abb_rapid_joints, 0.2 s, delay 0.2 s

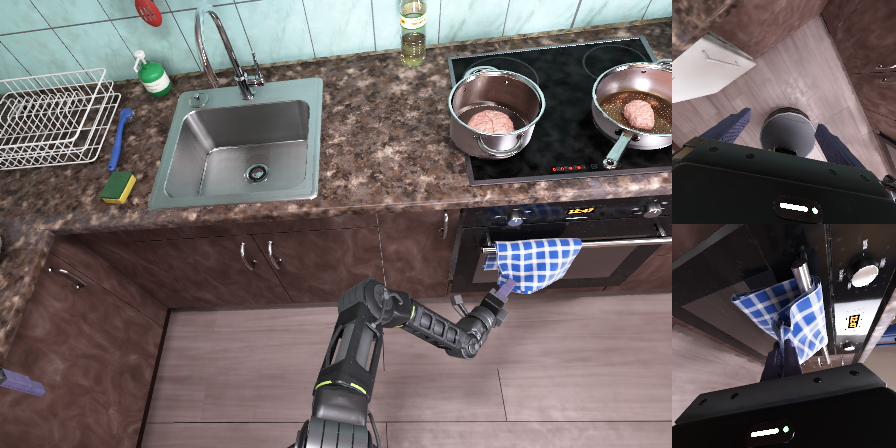R joints 52 92 -53 81 28 -57 134, 90 -822 643, 6 -95 -31, -1 -32 95, 4. L joints -31 21 -21 85 -12 80 13, 518 164 1101, 0 0 -100, 0 -100 0, 110. Torso joints 562. Camera -45 -251 1826, 46 -28 -84, -69 -71 -15
T_ROB_R: MoveAbsJ [51.5,92.3,-53.5,80.9,28.2,-56.7,133.6], vmax, fine, tool0;
T_ROB_R: g_MoveTo 4.5;
T_ROB_L: MoveAbsJ [-30.9,21.0,-21.4,84.9,-12.4,79.5,13.3], vmax, fine, tool0;
T_ROB_L: g_MoveTo 110.0;
Set_torso [562.2];

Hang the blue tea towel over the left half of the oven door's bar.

T_ROB_R: MoveAbsJ [54.5,95.9,-53.6,71.6,28.7,-51.9,129.8], vmax, fine, tool0;
T_ROB_R: g_MoveTo 0.0;
T_ROB_L: MoveAbsJ [-30.9,20.9,-21.4,85.1,-12.4,79.3,13.3], vmax, fine, tool0;
Set_torso [563.3];
